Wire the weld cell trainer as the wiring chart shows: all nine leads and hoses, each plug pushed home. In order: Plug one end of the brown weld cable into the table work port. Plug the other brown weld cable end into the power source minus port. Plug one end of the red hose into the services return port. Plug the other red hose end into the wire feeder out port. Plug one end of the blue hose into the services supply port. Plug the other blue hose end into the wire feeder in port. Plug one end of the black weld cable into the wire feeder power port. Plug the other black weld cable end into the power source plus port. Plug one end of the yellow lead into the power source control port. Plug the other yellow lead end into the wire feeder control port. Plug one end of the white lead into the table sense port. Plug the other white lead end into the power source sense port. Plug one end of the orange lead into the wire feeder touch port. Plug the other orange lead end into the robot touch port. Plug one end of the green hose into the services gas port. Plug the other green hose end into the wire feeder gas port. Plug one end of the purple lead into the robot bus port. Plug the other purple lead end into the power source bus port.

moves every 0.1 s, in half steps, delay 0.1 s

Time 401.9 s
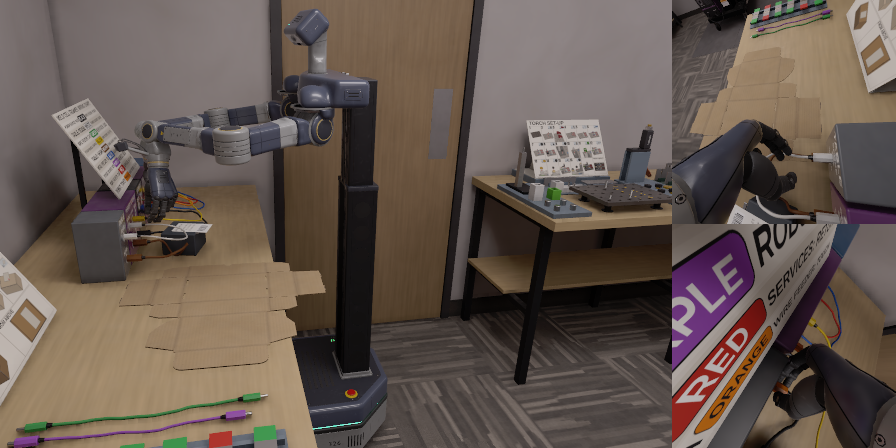C521 R337640672509591459483542589010t514535624i523559625m506560625r490543556l478541551e387578729 L367626589463592512439466572024t515473624i523434626m506434625r490460566l478461560e435568565

hold
hold
hold
R498498499t504523491i498488496m500488495
R497498497t506530487i498485494m499485493
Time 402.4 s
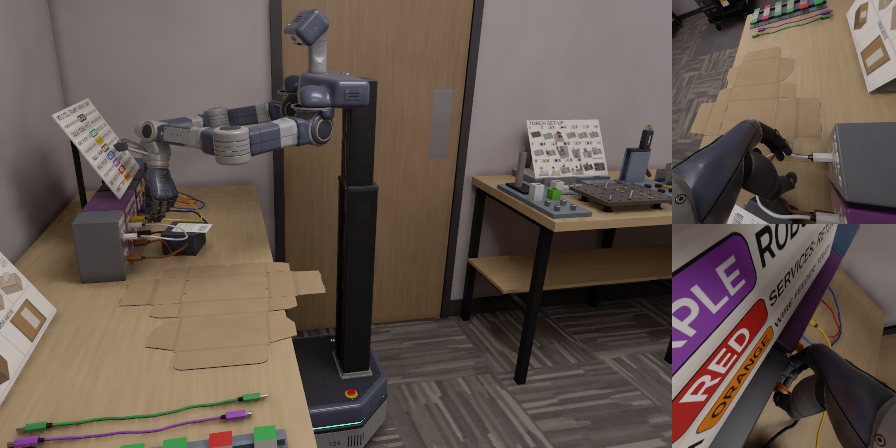C521 R337640672509591459483542589010t514535624i523559625m506560625r490543556l478541551e387578729 L367626589463592512439466572024t515473624i523434626m506434625r490460566l478461560e435568565

R495496496t506531486i497484493m499484492
R491494497t506532485i497483493m499484492
R489498496
R489502496
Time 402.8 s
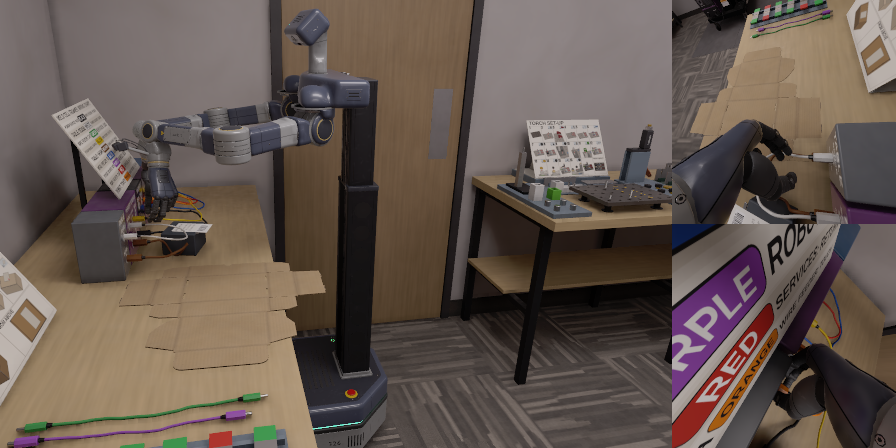C521 R336639671509591459483542589009t514535624i523559626m506559625r490543556l478541551e387578727 L367626589463592512439466572024t515473624i523434626m506434625r490460566l478461560e435568565

R487500495
R484498497
R482496498
R483496500
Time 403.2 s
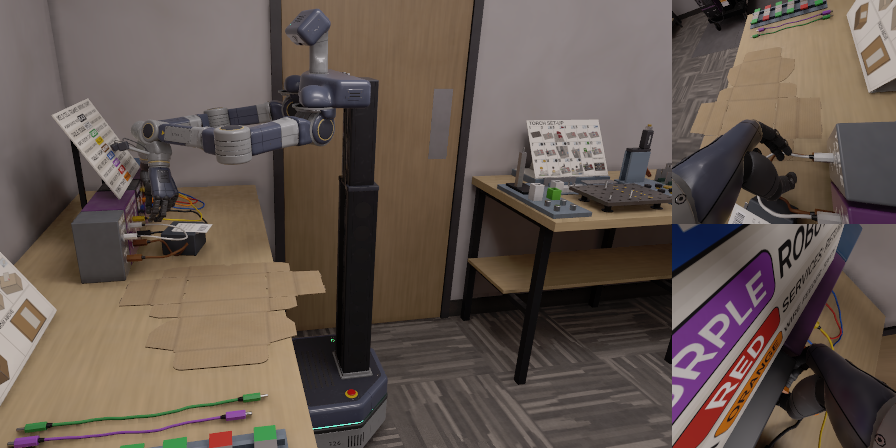C521 R335639671509591459484542589009t514535624i523559626m505560625r490543556l478541551e387578724 L367626589463592512439466572024t515473624i523434626m506434625r490460566l478461560e435568565

R488496498
R489496494
R490498492
R490500492t506531485i497483493
